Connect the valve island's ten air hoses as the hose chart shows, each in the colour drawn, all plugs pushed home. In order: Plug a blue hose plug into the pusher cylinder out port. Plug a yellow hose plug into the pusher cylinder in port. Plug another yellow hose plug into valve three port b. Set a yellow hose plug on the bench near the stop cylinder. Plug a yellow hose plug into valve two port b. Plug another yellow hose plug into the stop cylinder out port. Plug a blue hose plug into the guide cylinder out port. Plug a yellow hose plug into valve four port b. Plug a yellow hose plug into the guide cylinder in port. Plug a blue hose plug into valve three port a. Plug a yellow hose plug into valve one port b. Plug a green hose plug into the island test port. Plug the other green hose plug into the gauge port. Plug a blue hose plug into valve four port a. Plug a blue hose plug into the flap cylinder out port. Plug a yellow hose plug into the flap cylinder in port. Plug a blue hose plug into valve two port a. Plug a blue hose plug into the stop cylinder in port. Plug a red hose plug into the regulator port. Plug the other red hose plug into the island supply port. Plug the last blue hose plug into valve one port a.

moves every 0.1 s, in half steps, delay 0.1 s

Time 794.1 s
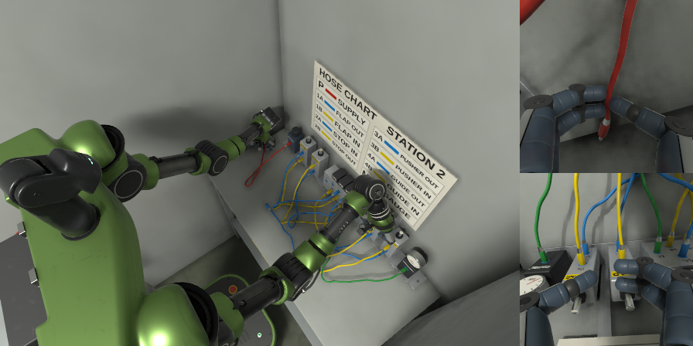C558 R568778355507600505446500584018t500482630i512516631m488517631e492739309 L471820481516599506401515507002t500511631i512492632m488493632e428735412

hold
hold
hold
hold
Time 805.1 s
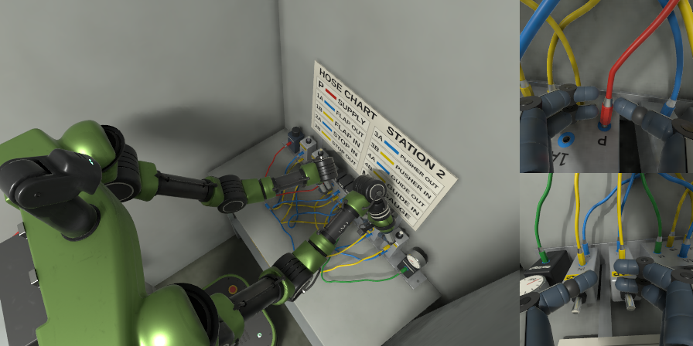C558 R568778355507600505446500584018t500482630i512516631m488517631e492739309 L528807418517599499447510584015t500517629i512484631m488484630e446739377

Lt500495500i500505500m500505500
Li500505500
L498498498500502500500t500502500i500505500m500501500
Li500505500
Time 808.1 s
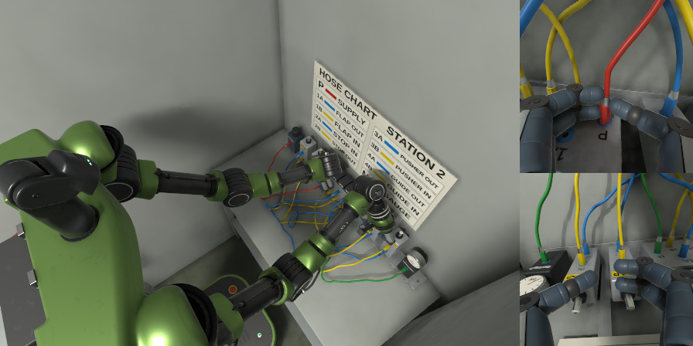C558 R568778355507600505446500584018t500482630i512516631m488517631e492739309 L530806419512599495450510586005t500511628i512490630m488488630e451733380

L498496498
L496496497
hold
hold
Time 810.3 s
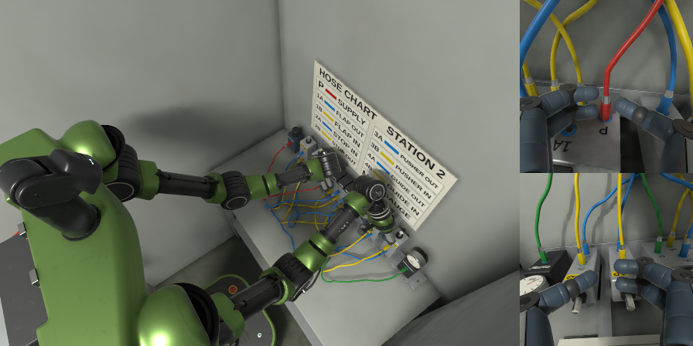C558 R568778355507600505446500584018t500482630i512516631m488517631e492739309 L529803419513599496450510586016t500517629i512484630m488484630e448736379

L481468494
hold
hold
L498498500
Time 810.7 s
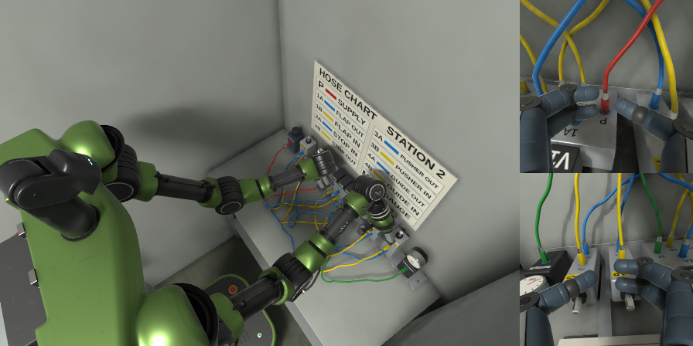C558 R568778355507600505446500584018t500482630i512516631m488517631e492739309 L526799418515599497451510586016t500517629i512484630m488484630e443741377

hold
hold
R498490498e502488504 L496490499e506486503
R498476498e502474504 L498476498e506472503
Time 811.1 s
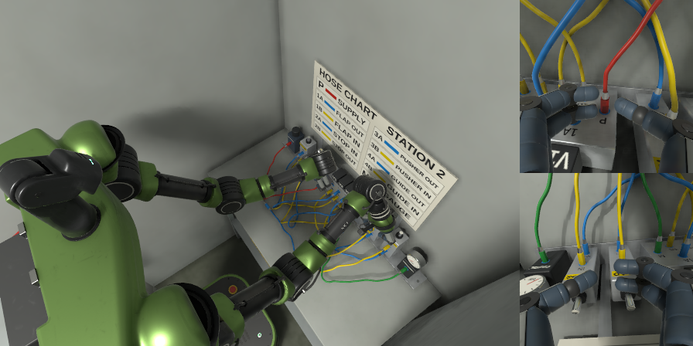C558 R568778355507600505446500584018t500482630i512516631m488517631e492739309 L526798418515599497451510586016t500517629i512484630m488484630e443741377

R498458498e504458503 L498460498e506456503
R498444498e504448503 L498446498e506448503
R498436498e504444503 L498436498e506444503
R498438498e504444503 L498438498e506444503
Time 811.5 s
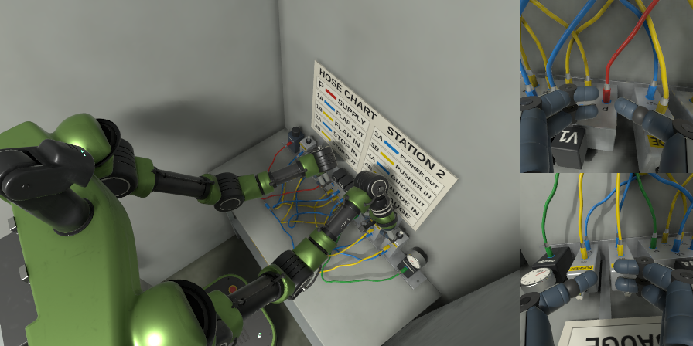C558 R568770355507600505446500584018t500482630i512516631m488517631e492733309 L526791418515599497451510586016t500517629i512484630m488484630e443736377

R498444498e504444503 L498444498e506444503
R498448500e504444503 L498448498e506444503
R498448500e504444503 L498448500e506444503
R498448500e502446504 L498448500e506444503
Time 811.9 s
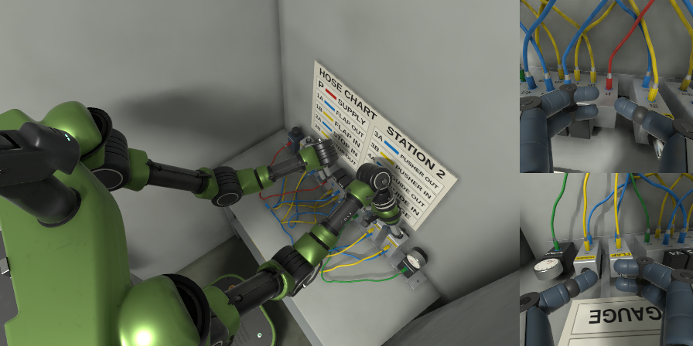C558 R568759355507600505446500584018t500482630i512516631m488517631e492721309 L526780418515599497451510586016t500517629i512484630m488484630e443724377

R498448498e502446502 L496448500e504446503
R498450498e502446502 L496450499e504444503
R498460498e502446502 L496460499e506444503
R498476498e502462502 L498476498e506460503
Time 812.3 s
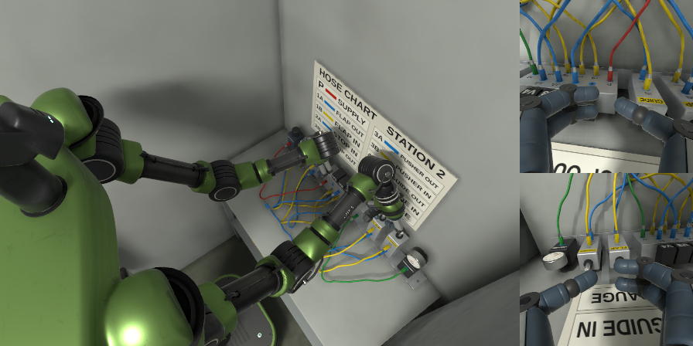C558 R568750355507600505446500584018t500482630i512516631m488517631e492712309 L526771418515599497451510586016t500517629i512484630m488484630e443715377

hold
hold
hold
hold
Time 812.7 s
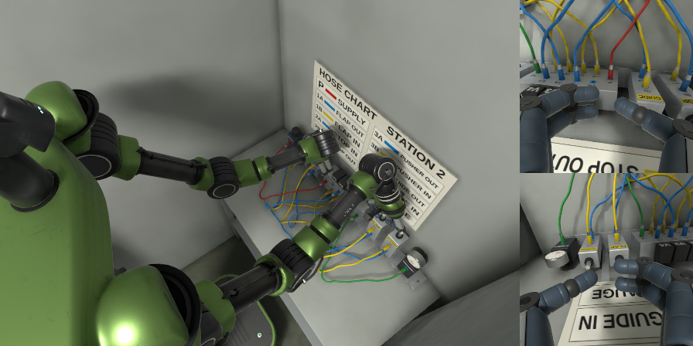C558 R568750355507600505446500584018t500482630i512516631m488517631e492710309 L526770418515599497451510586016t500517629i512484630m488484630e443712377

hold
L490500485500494500500
L482502472500488502500m500499500
L470510451499480504500
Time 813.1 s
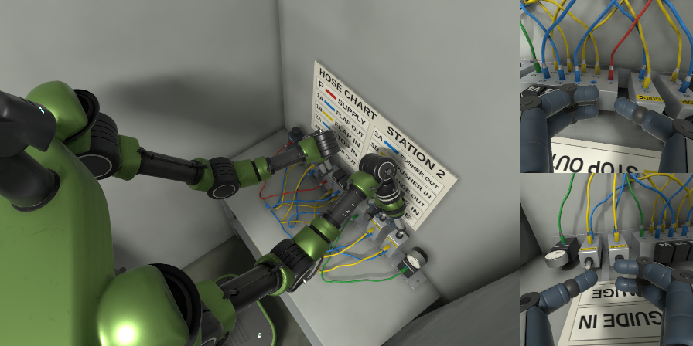C558 R568749355507600505446500584018t500482630i512516631m488517631e492710309 L525770417515599497449510585016t500517629i512484630m488484630e443713377

L464514436499472504500
L459520427498468502500
L459522427500466498500t500501500i500499500
L459524431503466494500
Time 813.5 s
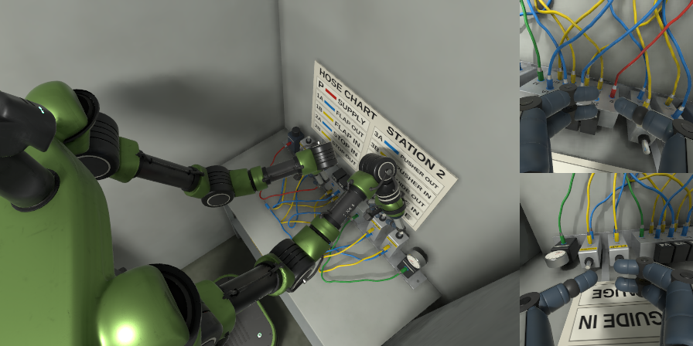C558 R568749355507600505446500584018t500482630i512516631m488517631e492710309 L519773406514599499435510575017t500517629i512484630m488483630e439717372

L460524435505468489500
L462524438506470485500
L464526440508472481500
L468528439508472481500
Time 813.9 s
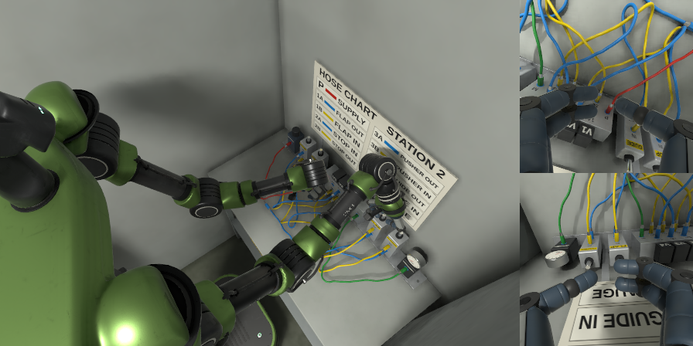C558 R568749355507600505446500584018t500482630i512516631m488517631e492710309 L512778393523597507421514560018t500518630i512483631m488483630e427725365

L468528441506472481500
L468530441502470482500
L464534440500470482500
L462538438498468484500
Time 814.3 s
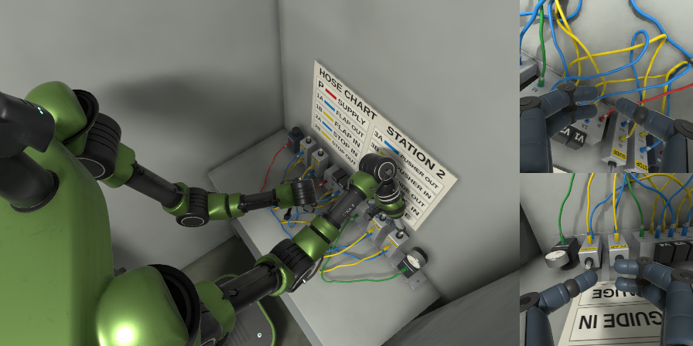C558 R568749355507600505446500584018t500482630i512516631m488517631e492710309 L507783384531594514414521546018t500518630i512483631m488483630e420728361

L462540438494468487500
L464544440491468491500
L469546443487468496500m500499500
L473548449484470502500
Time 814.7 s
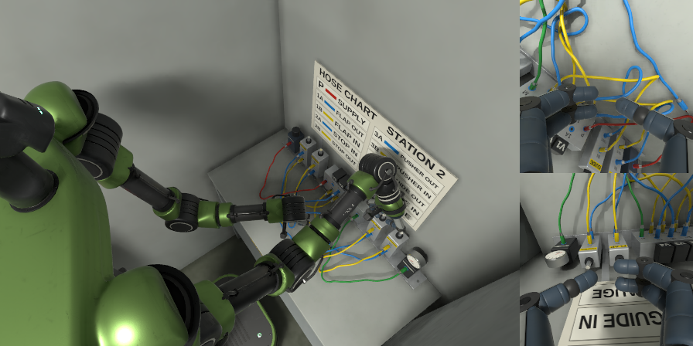C558 R568749355507600505446500584018t500482630i512516631m488517631e492710309 L501791373535592518408529527018t500518630i512483631m488483630e411731358

L478550452481470506500
L485552458481472510500
L490554465481474512500
L493554473484478514500
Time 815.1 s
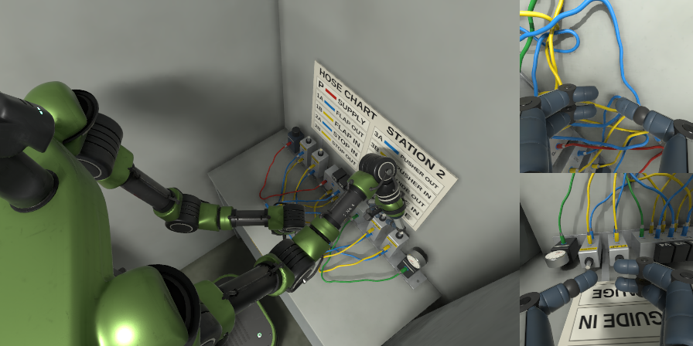C558 R568749355507600505446500584018t500482630i512516631m488517631e492710309 L497801365528595514404527507018t500518630i512483631m488482630e412731358

L492550481486482514500
L494540487489486509500
L497528490493490505500
L497516494
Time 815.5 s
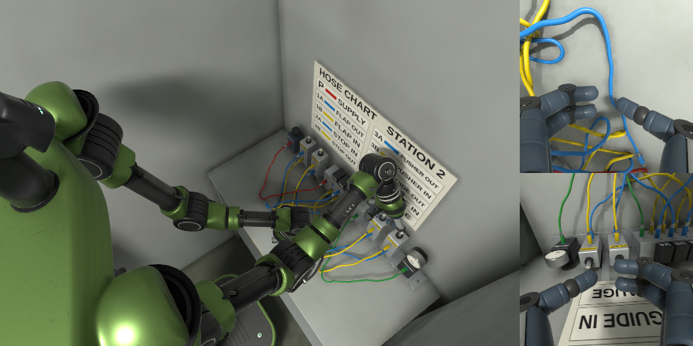C558 R568749355507600505446500584018t500482630i512516631m488517631e492710309 L496810361519598509402520494018t500518630i512483631m488482630e419729358

hold
hold
hold
L500502496497500504500
L501508494495498511500
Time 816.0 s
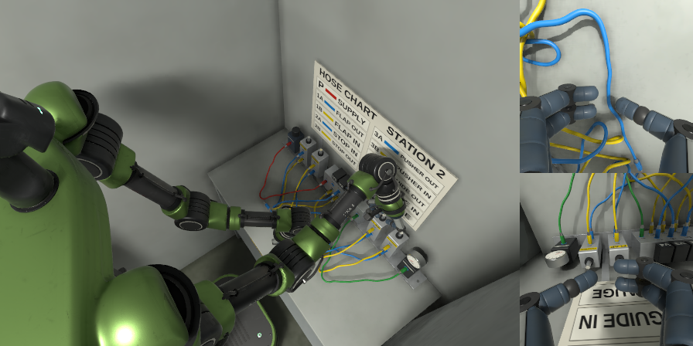C558 R568749355507600505446500584018t500482630i512516631m488517631e492710309 L496811361518598508402519492018t500518630i512483631m488482630e420728358

L505516489492494517500
L506522487488492520500m500501500
L504526485490492517500
L502528486492494513500
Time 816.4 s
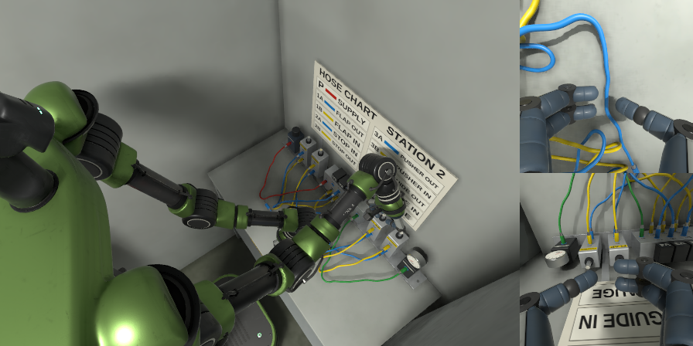C558 R568749355507600505446500584018t500482630i512516631m488517631e492710309 L497814359510599504401510489018t500518630i512483631m488482630e428724358

L499526488
L497520492498496502500t500499500
L496516497i500501500
L496512499
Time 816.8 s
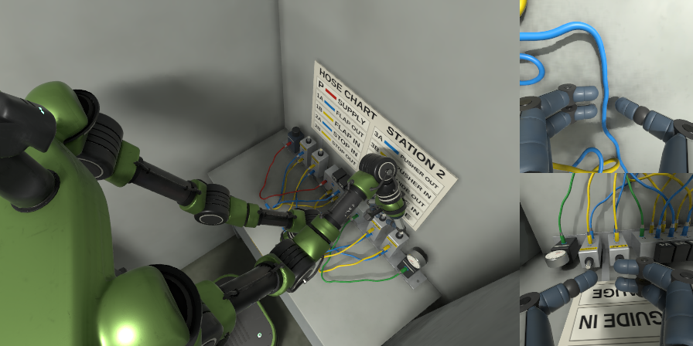C558 R568749355507600505446500584018t500482630i512516631m488517631e492710309 L497819357503600501401504486018t500518630i512483631m488483630e437719358

L492506499500498500500
L484502500
L470500502500496500500t500497498i500502499m500502499
L462498505500494498500t500499500i500501500m500501500
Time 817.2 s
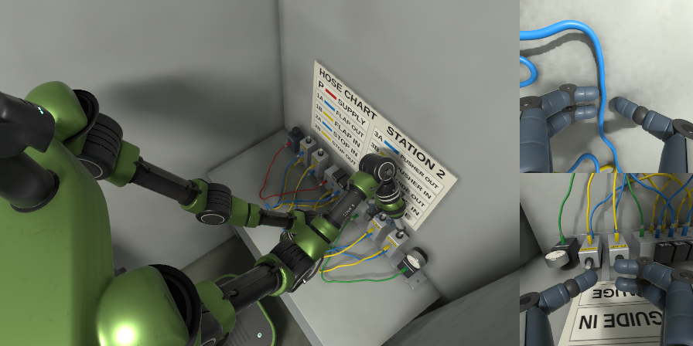C558 R568749355507600505446500584018t500482630i512516631m488517631e492710309 L496821357503600501401503484017t500517629i512484630m488483630e438719358

L457498507500494500500
L457498511500494500500
L460498515500494500500
L460500519
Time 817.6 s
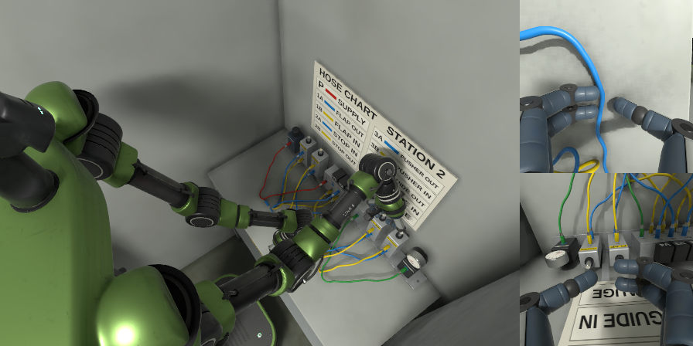C558 R568749355507600505446500584018t500482630i512516631m488517631e492710309 L489821358503600501402504481015t500516629i512484631m488484630e428725359

L463498523500496500500
L463498525500496500500
L465498527500496500500
L465500527500496500500
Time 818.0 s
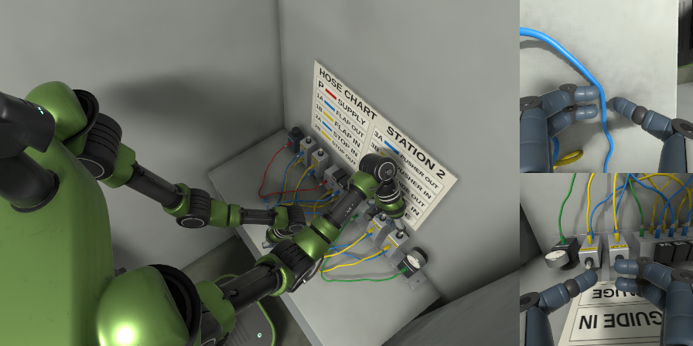C558 R568749355507600505446500584018t500482630i512516631m488517631e492710309 L483821362504600501403504478015t500516629i512484631m488484630e419728360

L467500528
L468500530502496498500i500502499
L468502532i500503499
L466502533502496500500i500504499
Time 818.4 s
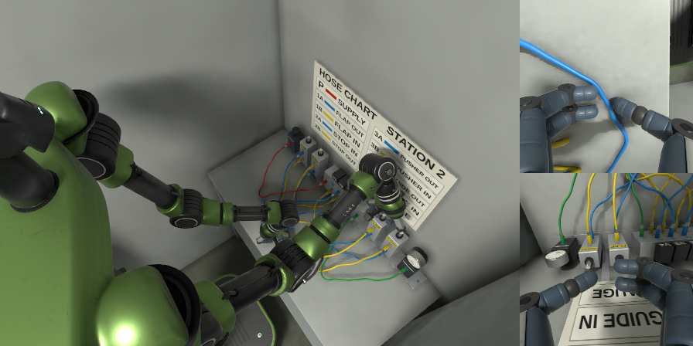C558 R568749355507600505446500584018t500482630i512516631m488517631e492710309 L478821367504600501403504476016t500516629i512482631m488484630e413731362

L468500534500496500500
L470500534500496500500i500504499
L472498534500496500500
L474500532502494500500
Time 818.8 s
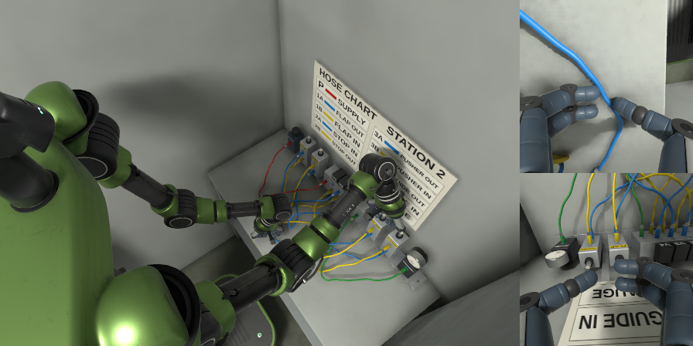C558 R568749355507600505446500584018t500482630i512516631m488517631e492710309 L472821374504600501404505473015t500516629i512485631m488484630e407732363

L477498529
L481498525502496498500
L486498518i500500499
L492500513500498500500i500498500
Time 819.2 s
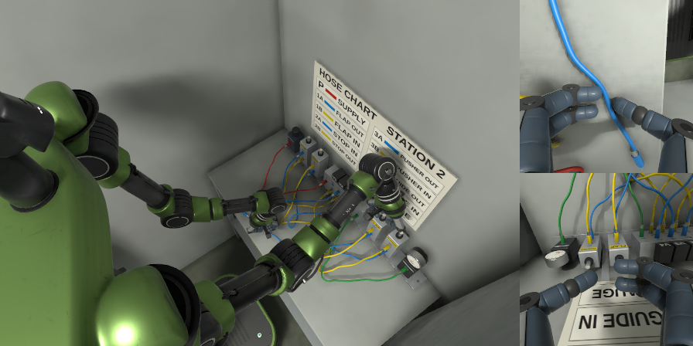C558 R568749355507600505446500584018t500482630i512516631m488517631e492710309 L468821379505600502405505470014t500516629i512487630m488484630e404733363

L495500507
hold
hold
hold
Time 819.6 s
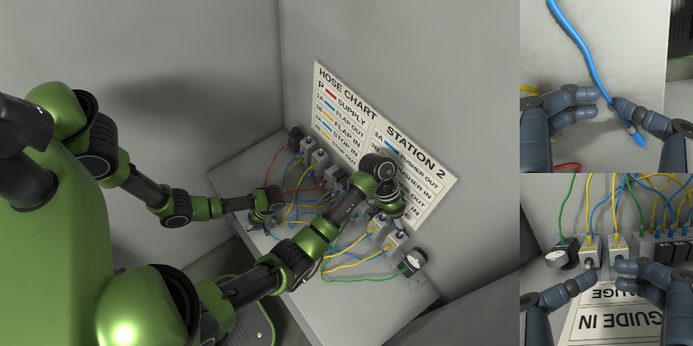C558 R568749355507600505446500584018t500482630i512516631m488517631e492710309 L467821381505600502405505469015t500516629i512485630m488484630e404733363

hold
L496498500500494500500
L494498501500488500500
L492498503500480500500
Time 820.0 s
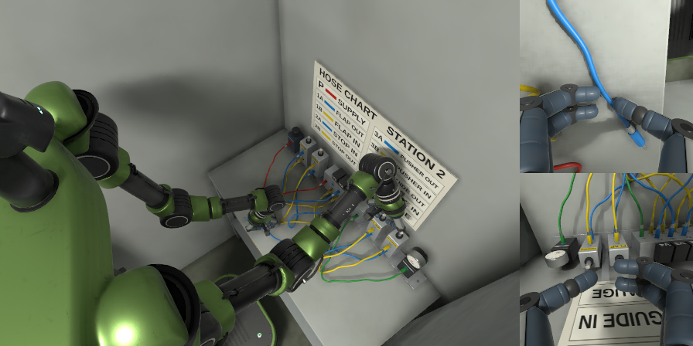C558 R568749355507600505446500584018t500482630i512516631m488517631e492710309 L467821381505600502405505469015t500516629i512485630m488484630e404733363

L490500503500474498500
L488500503500470498500
L488498503500470500500
L488496503500470500500
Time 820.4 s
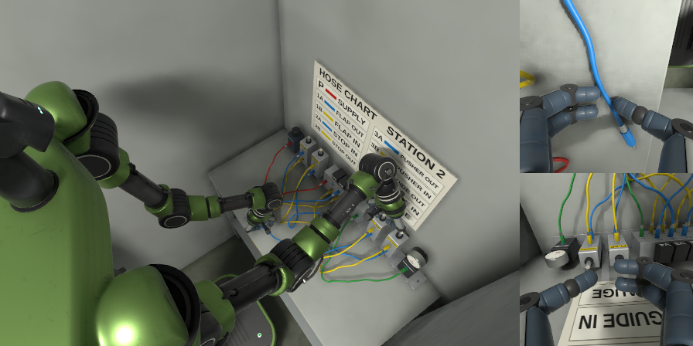C558 R568749355507600505446500584018t500482630i512516631m488517631e492710309 L466821381505600502411505455015t500516629i512485630m488484630e402733363

L488498503500470500500
L490500503500472500500
L492500503500476500500
L494502501500482500500
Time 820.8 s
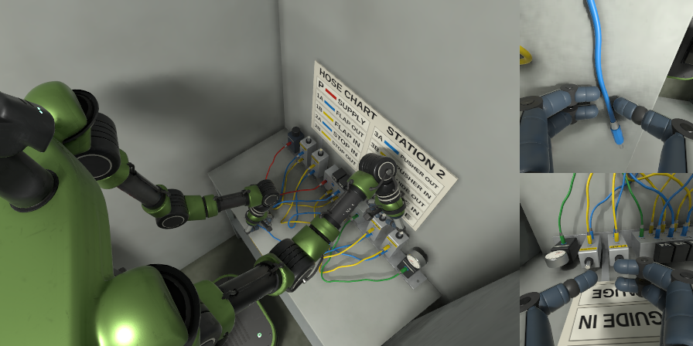C558 R568749355507600505446500584018t500482630i512516631m488517631e492710309 L464821382504600503421505439015t500516629i512485630m488484630e399734363

L494504501500488500500
L496504500
hold
hold
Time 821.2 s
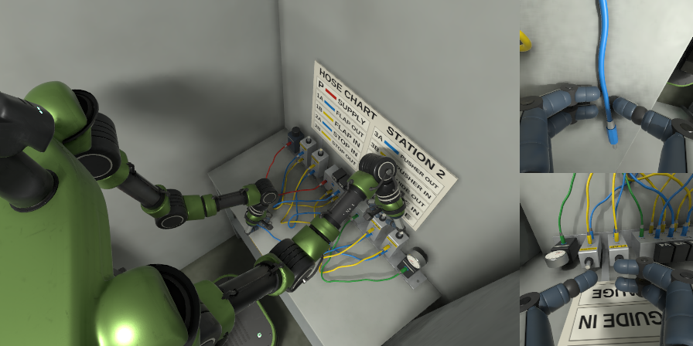C558 R568749355507600505446500584018t500482630i512516631m488517631e492710309 L463821382504600503426505432014t500516629i512485630m488484630e399734363

Lt500497501i500504501m500504501
Lt500496501
Lt500496501i500505500m500505500
Lt500496501i500505500m500506500
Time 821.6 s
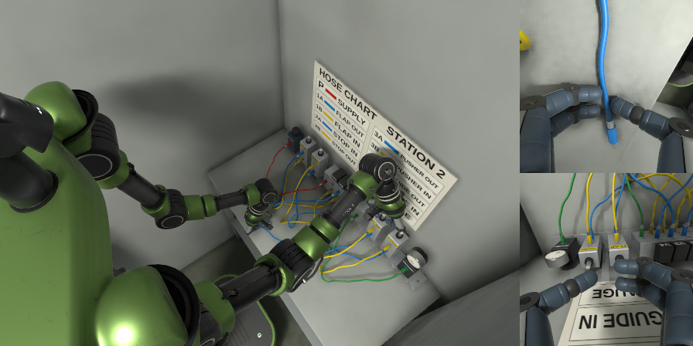C558 R568749355507600505446500584018t500482630i512516631m488517631e492710309 L463821383503600503427505432008t500513629i512488631m488487631e399734363

Lt500496501i500505500m500506500
Lt500496501i500505500m500505500
Lt500495500i500506499m500506499
Lt500499500i500506499m500506499
